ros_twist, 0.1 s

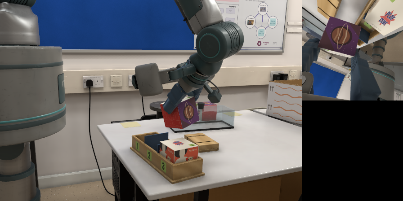R 451 -250 158, -16 70 -70, -91 -38 -17, 79. Camera 184 -911 318, 30 93 -20, 95 -31 0

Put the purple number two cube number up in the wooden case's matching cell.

twist: {linear: {x: -0.101, y: -0.031, z: 0.005}, angular: {x: 0.42, y: 0.49, z: -0.41}}
gripper: {position: 0.050}
